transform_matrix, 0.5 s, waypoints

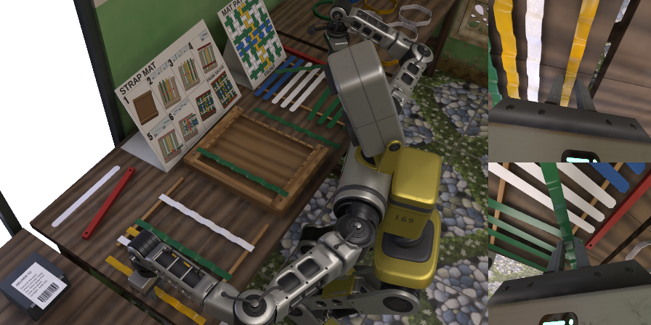R 250 -545 96, 0 -1 -100, 50 -87 0, 19. L 485 405 15, 0 0 -100, 26 97 0, 24. Base. Camera 83 900 1206, 21 -62 -76, -95 -32 0
right matrix: 0.868 0.497 -0.001 0.250 0.497 -0.868 -0.006 -0.545 -0.004 0.005 -1.000 0.096; gripper: 0.019
left matrix: -0.966 0.260 0.002 0.485 0.260 0.966 -0.001 0.405 -0.002 0.000 -1.000 0.015; gripper: 0.024
base: 0.000 0.000 0.000

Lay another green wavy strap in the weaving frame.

right matrix: 0.445 0.896 0.000 0.288 0.896 -0.445 0.001 -0.421 0.001 -0.001 -1.000 0.094; gripper: 0.014
left matrix: -0.966 0.260 0.002 0.486 0.260 0.966 -0.001 0.406 -0.002 0.000 -1.000 0.014
